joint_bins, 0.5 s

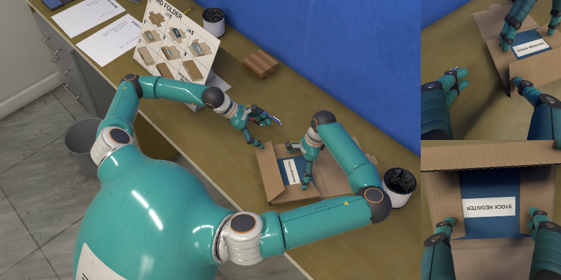R joints 108 69 -75 102 105 -81 9, 496 -163 41, -16 16 -97, 69 73 1, 126, tips 0 -74 146, 12 73 147, -12 74 146. L joints 87 60 -53 119 -114 54 -77, 527 3 66, 34 -62 -71, -90 -43 -6, 80, tips 0 49 146, 12 -48 147, -12 -48 147. Torso joints 333. Base. Camera -272 -508 1302, 43 42 -80, 62 -78 -7

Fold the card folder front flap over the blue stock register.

128 128 128 128 128 128 128 255 128 128 128 128 128 128 128 128 128 114 128 128 125 117 101 126 159 128 128 128 128 128 128 128 128 128 128 128 128 128
